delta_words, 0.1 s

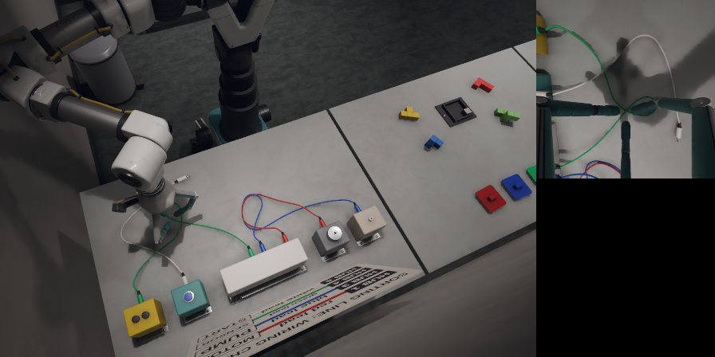R -210 872 284, 2 100 -6, 4 6 100, 21, tips 0 -17 168, 15 8 167, -14 9 167. Base. Camera 910, 4 90 43, 100 -5 0

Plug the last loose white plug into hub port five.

R left 19 down 12 away 64 tipaway 2 ccw 19 tipleft 1 close 1i500500500m500500500 B500500500
